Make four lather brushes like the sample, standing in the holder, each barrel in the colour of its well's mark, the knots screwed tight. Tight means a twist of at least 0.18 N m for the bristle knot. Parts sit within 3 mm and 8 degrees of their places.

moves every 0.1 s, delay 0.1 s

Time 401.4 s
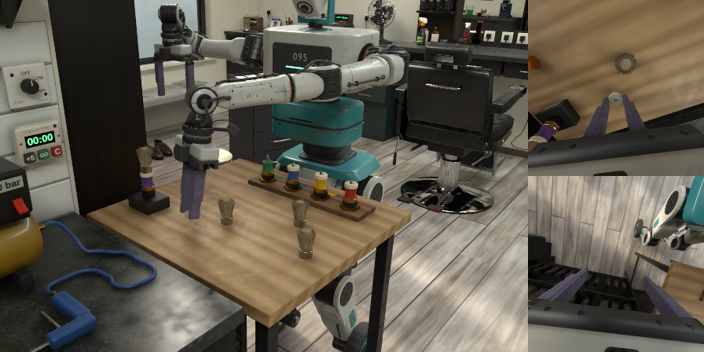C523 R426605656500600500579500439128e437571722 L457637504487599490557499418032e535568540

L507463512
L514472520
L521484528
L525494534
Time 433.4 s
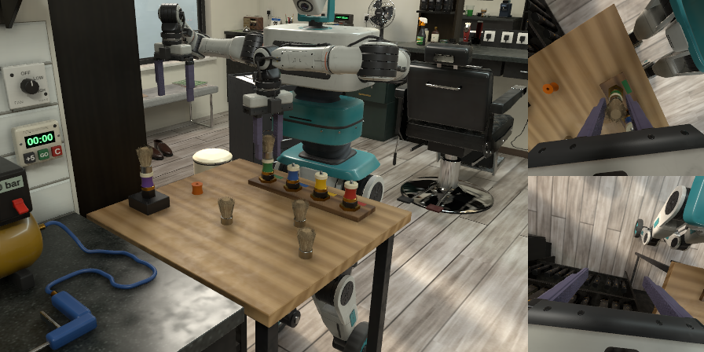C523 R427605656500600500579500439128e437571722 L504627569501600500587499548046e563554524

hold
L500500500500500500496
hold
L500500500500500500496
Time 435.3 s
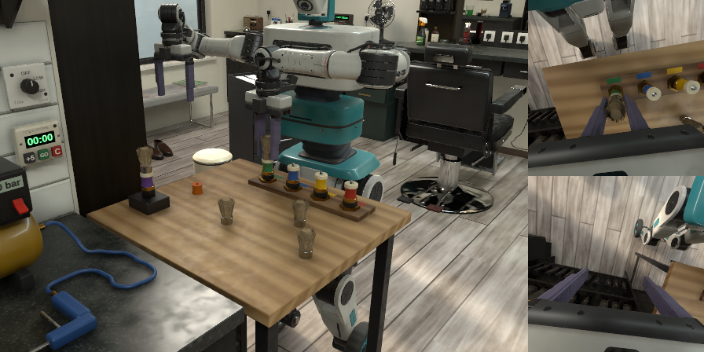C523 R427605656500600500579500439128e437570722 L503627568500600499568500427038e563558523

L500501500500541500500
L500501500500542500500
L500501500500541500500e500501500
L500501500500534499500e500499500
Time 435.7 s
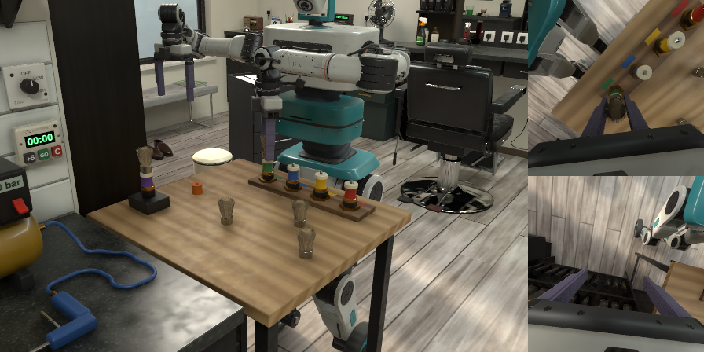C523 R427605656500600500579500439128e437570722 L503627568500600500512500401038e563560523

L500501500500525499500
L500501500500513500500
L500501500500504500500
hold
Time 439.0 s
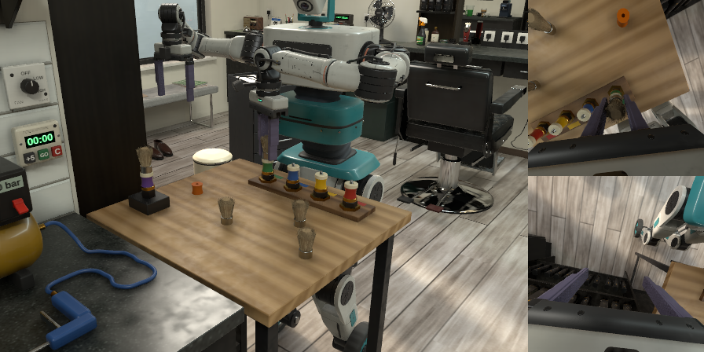C523 R426605656500600500579500439128e437570722 L503627569500600500456500590038e563565523

L500501500500534500500
L500501500500534500500
L501501500500532500500
L501501500500527500500
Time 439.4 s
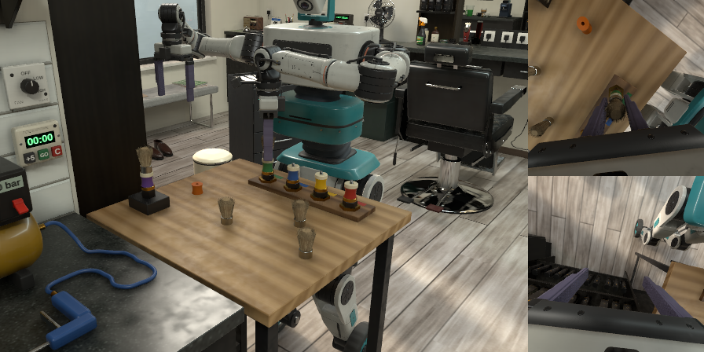C523 R427605656500600500579500439128e437570722 L503627569500600500506500600038e563565523

L500501500500520500500
L500501500501511500500
hold
hold
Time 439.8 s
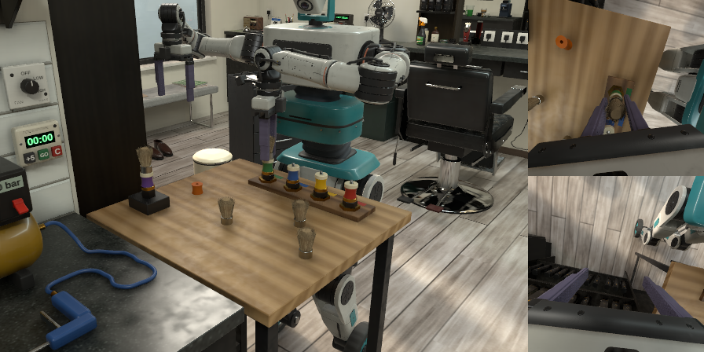C523 R427605656500600500579500439128e437570722 L504627569500600500536500593038e563566523

L501501500500500499516
hold
hold
hold
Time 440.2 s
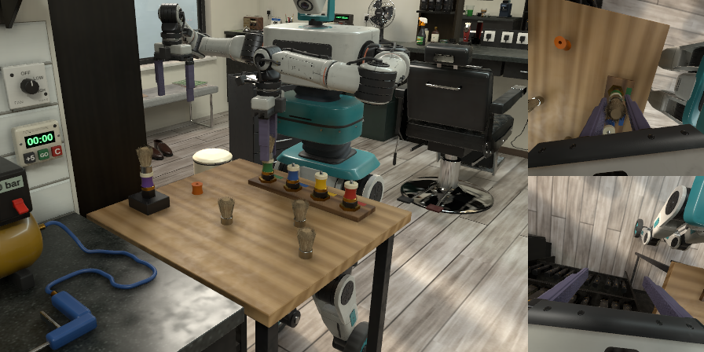C523 R426605656500600500579500439128e437570722 L504627569501600500537499593052e563566523

hold
hold
L499500500500488500500
L499500500500474500500
L500500500500462500500e501496500
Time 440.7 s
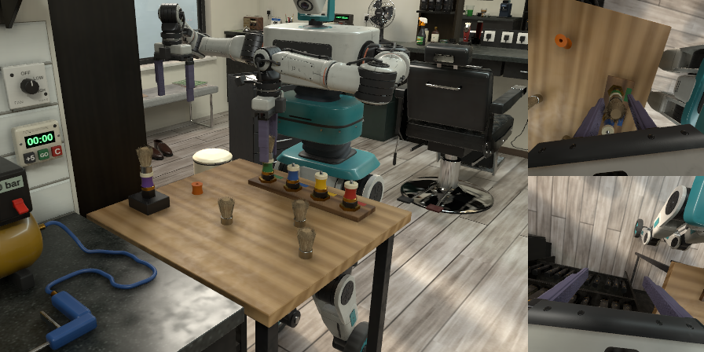C523 R427605656500600500579500439128e437570722 L504627569501600501530499596054e563566523

L500500500500454500500e501494500
L500500500499451500500
L499500500499449500500
L500500500500449500500
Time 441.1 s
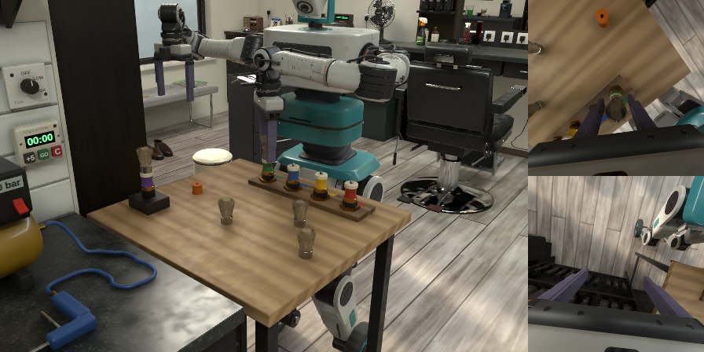C523 R426605656500600500579500439128e437571722 L503627569500600500465500594054e563565523

L500499500500449501500
L500499500500450500500
L500500500500450500500e500495500
L500500500500449500500e501493500
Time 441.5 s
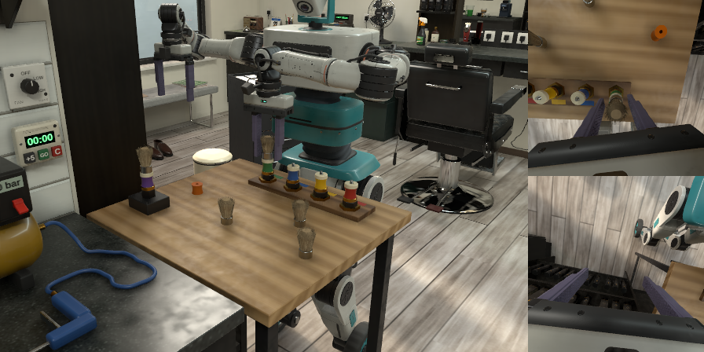C523 R427605656500600500579500439128e437571722 L503627569500600500409500542054e563564523

L500500499500449500500
L500500499500449500500
L500499500500449500500
L500500500500450500500
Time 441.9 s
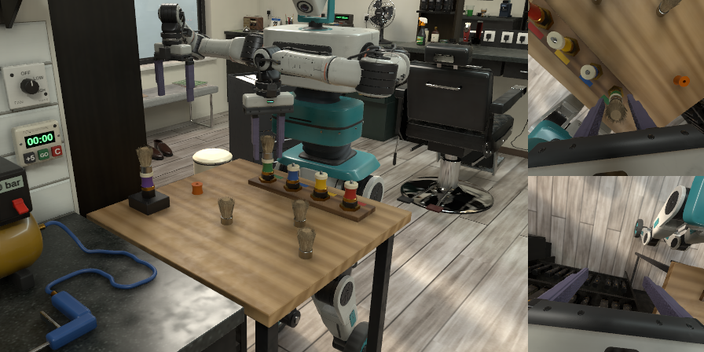C523 R426605656500600500579500439128e437571722 L503627568499600500406499467054e563563523

L500500500500451500500
L500500500500459500500e500495500
L500500500500470500500
L500500500500483500500
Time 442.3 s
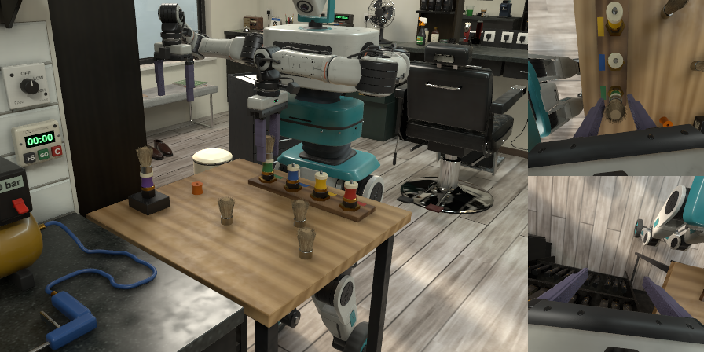C523 R426605656500600500579500439128e437571722 L503627568500600500450499413054e563561523

hold
hold
L500499500500490500500
L500500500500478500500
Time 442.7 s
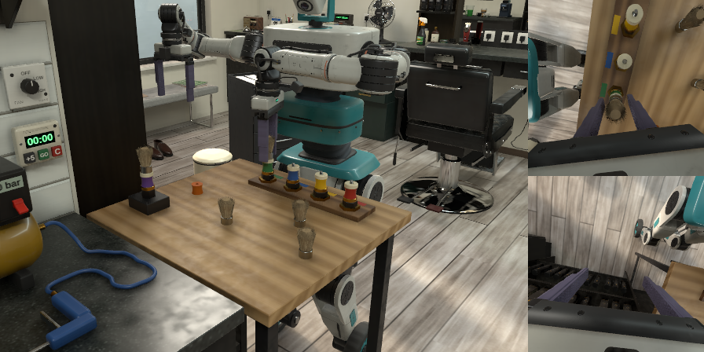C523 R427605656500600500579500439128e437570722 L503627568500600499464499407054e563561523

L500500500500467500500
L500500500500459500500
L500500501500456500500e500494501
L500500501500455500500e501493500
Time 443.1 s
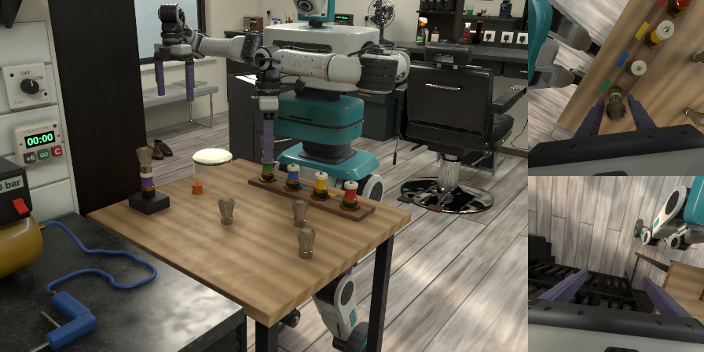C523 R426605656500600500579500439128e437570722 L503627568500600499511499401054e563561523

L500500500501455500500e501496500
L501500500500455500500e501496500
L501501500500455500500e501497500
L500500500500456500500e501496500
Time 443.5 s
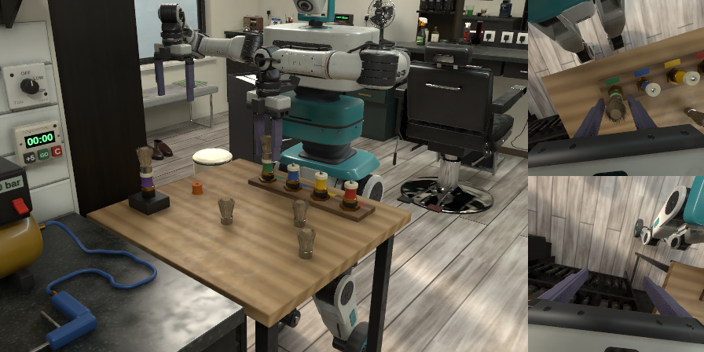C523 R427605656500600500579500439128e437571722 L503627568500600500565500424054e563558523

L499500500500455500500
L499500500500455500500
L500500500500455500500
L500500500500457500500
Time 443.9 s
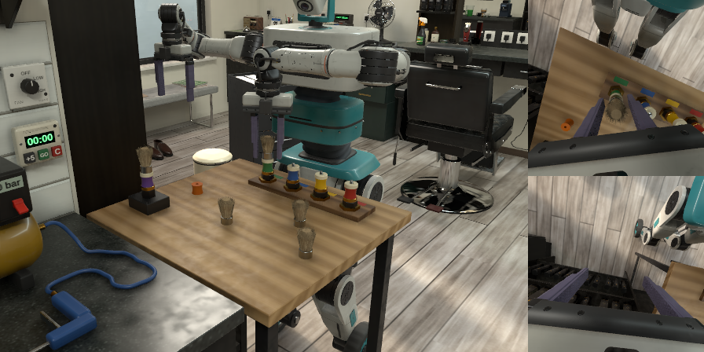C523 R427605656500600500579500439128e437571722 L504627568501600499599499483054e563557524

L500500500500464500500e502494500
L500500500500473501500
L500500500500485501500
hold
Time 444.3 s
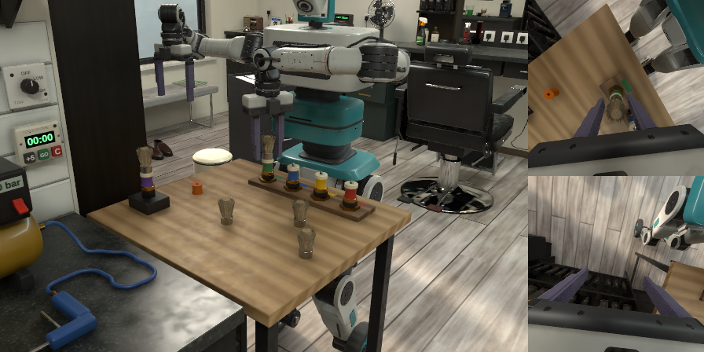C523 R426605656500600500579500439128e437571722 L504627569500600500590500545054e563555524

hold
L500500500500500500496
hold
hold
hold
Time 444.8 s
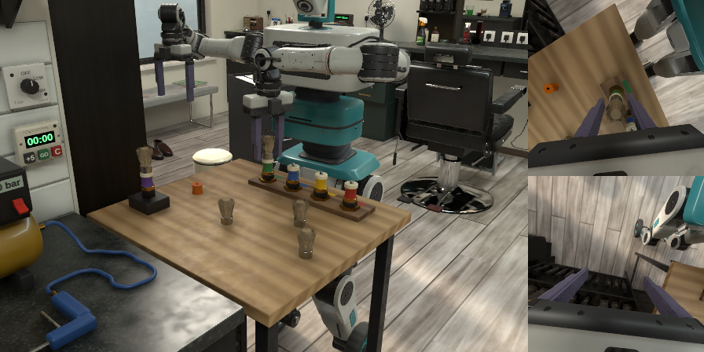C523 R426605656500600500579500439128e437571722 L504627569500600500587500549051e564555524

L500500500500500500496
hold
L500500500500500500496
hold
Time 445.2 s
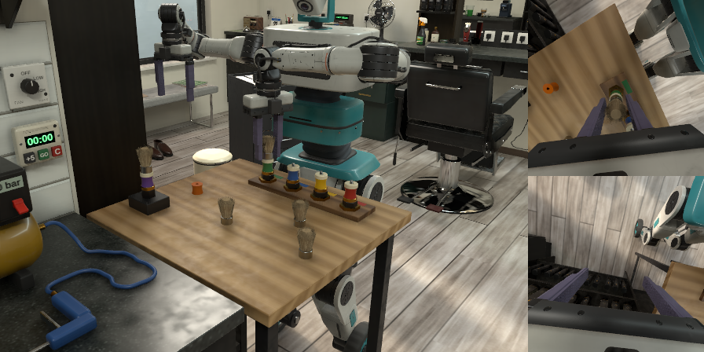C523 R426605656500600500579500439128e437571722 L504627569500600500587500549042e564555524

L500500500500500500496
hold
L500500500500500500496
hold
L500500500500500500496
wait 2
L500500500500513500500
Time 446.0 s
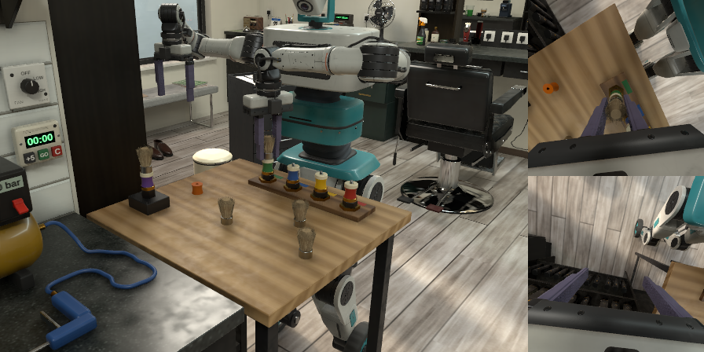C523 R426605656500600500579500439128e437571722 L504627569500600500587500549037e564555524

L500500500500526500500
L500500500500538500500
L499500500500548500500
L499500500500552499500
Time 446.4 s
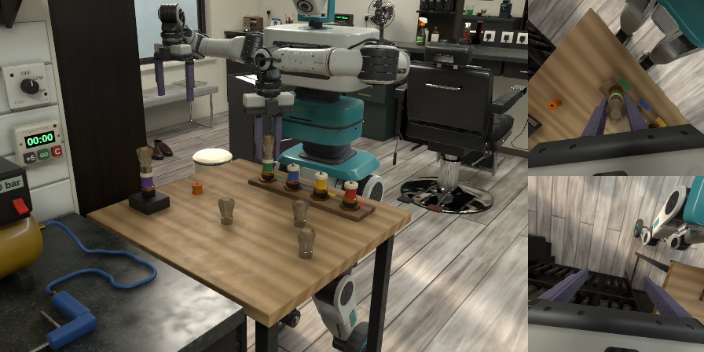C523 R426605656500600500579500439128e437571722 L504627569500600500597500524037e564556524

L499500500500552500500e499502500
L500500500500552500500e500501500
L500500500500552500500e499503500
L500500500500552500500e500504499
